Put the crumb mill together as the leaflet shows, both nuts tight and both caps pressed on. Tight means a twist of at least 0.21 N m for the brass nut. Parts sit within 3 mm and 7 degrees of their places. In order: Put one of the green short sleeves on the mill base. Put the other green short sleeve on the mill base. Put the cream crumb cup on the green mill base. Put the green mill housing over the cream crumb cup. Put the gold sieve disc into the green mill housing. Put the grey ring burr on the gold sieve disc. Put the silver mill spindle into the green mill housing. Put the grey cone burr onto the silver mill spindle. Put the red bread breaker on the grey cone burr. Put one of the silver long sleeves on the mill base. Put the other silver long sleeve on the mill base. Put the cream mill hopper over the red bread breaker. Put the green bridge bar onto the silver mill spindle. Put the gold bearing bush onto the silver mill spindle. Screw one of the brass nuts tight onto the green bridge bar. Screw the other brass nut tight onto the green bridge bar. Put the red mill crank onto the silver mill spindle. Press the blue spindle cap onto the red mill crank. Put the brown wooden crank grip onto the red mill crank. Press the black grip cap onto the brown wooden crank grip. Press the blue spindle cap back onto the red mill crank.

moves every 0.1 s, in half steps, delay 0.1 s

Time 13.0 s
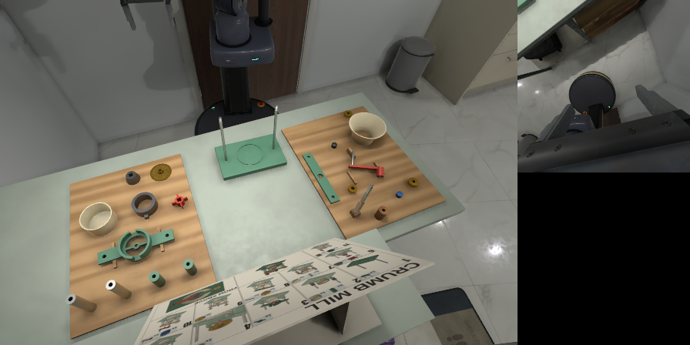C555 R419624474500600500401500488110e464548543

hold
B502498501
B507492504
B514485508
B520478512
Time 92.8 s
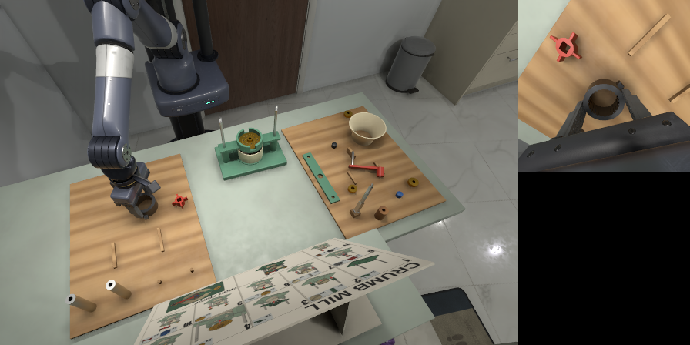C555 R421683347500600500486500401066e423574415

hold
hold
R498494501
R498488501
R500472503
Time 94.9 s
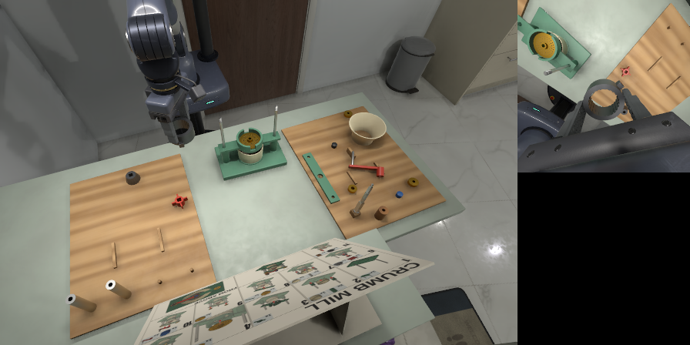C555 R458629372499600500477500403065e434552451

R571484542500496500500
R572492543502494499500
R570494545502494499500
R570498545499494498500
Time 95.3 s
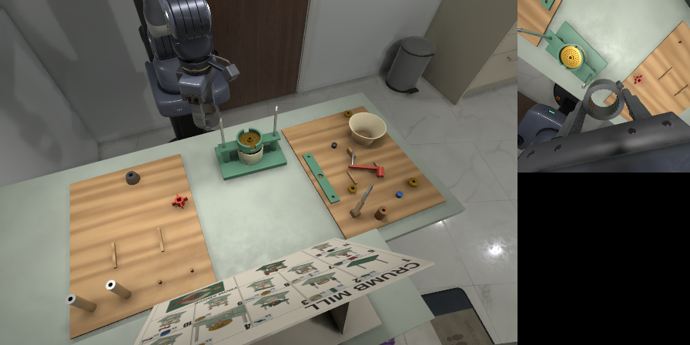C555 R474627381499600500481500402065e438551455

R572500543499494498500
R572498543500494500500
R568500542502494499500
R554510535502496499500
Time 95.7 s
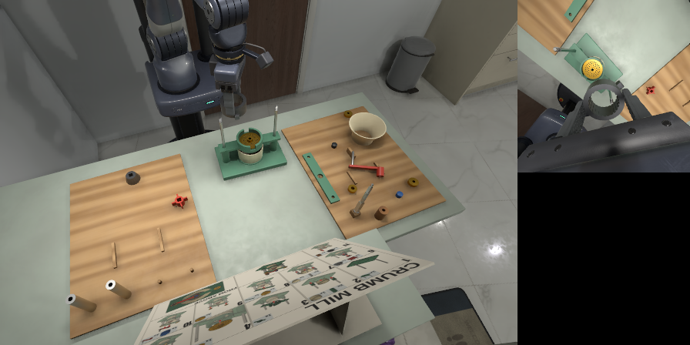C555 R490627390499600500485500401065e442551457

R539524527500496500500
R522542513
R507556505
R498560501
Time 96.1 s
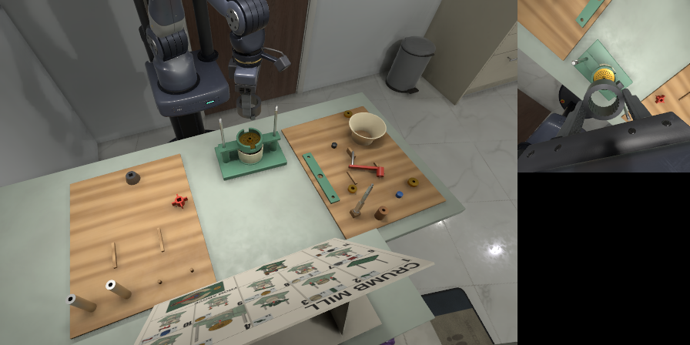C555 R496635394499600500487500401065e445551457

R498558501
R497556500
R497554500
R497548500
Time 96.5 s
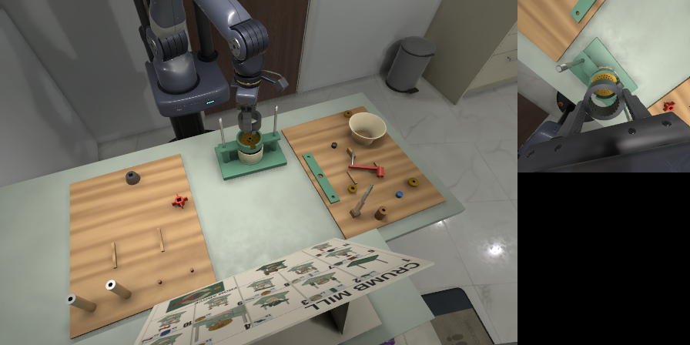C555 R496649394499600500487500401065e447553453

R497536500
R496528501
R497520503
R498510501
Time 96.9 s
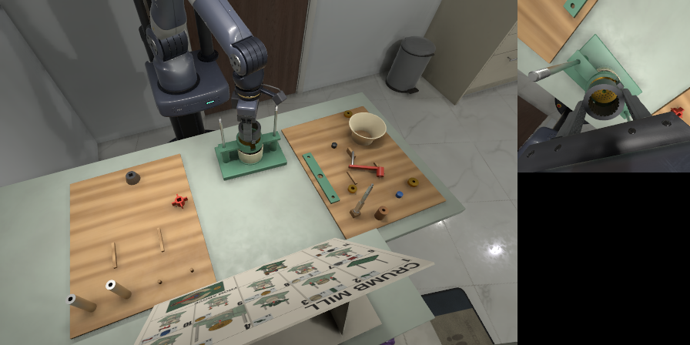C555 R496657394499600500487500401065e450555450

R497504500
hold
hold
R498496501
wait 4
R497498500
R497500500
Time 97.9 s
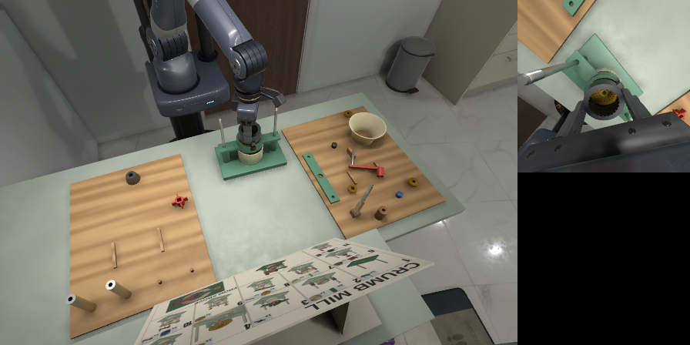C555 R496659394499600500487500401065e450555450

R497502500
R498504501
R498506501
R498508501
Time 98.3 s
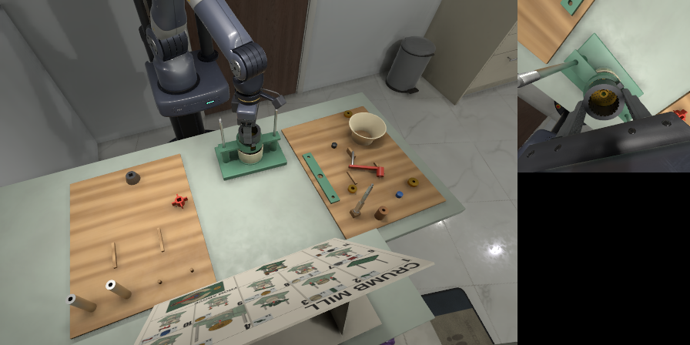C555 R496660394499600500487500401065e451556449

R498508501
R498506501
R497506500
R497506500
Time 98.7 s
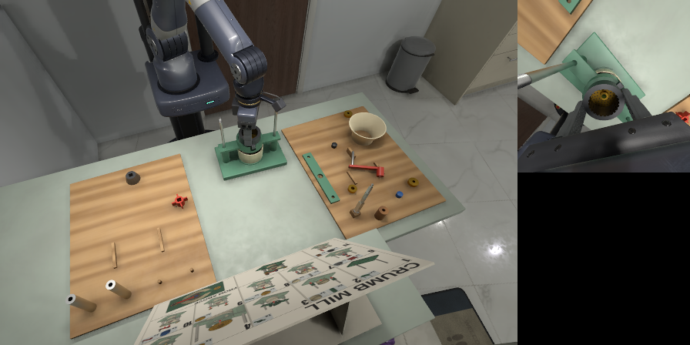C555 R496663394499600500487500401065e452556448

hold
R497500503
hold
hold
